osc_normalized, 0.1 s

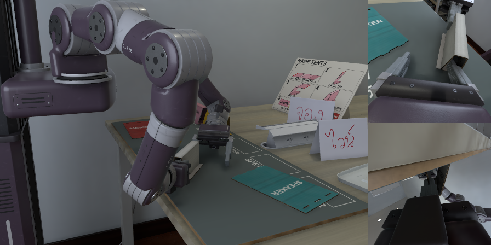R 294 -218 59, 64 75 -20, -76 65 -1, 2. L 407 -138 31, -46 -73 -51, -84 54 -1, 94. Base. Camera 29 -977 400, 32 91 -27, 94 -33 0

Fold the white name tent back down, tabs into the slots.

[0.000, 0.000, -0.006, -0.002, -0.006, 0.010, 0.64, 0.000, 0.000, 0.000, 0.000, 0.000, 0.000, -1.00, 0.000, 0.000, 0.000]
